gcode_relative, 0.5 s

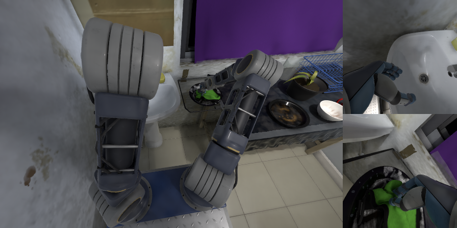R 780 -321 790, 0 0 -100, 100 3 0, 6, tips 14 27 105, 20 45 106, 5 45 106, -11 40 102. L 648 119 933, 62 -35 -70, 22 -78 58, 57, tips 12 -5 104, 18 -74 105, 3 -74 105, -10 -74 102. Camera 135 -11 1462, 59 -8 -81, -14 -99 0

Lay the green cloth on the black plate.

T1 G91 G1 X-1.4 Y-2.5 Z27.7 A0.0 B0.0 C0.0 S28.2
T1 M100 (thumb) -2.7 -30.9 7.5
T1 M100 (index) 0.9 26.1 3.4
T1 M100 (middle) -1.1 19.4 2.3
T1 M100 (ring) 1.1 14.9 -0.5
T2 G91 G1 X0.0 Y-0.2 Z0.0 A0.0 B0.0 C0.0 S57.2
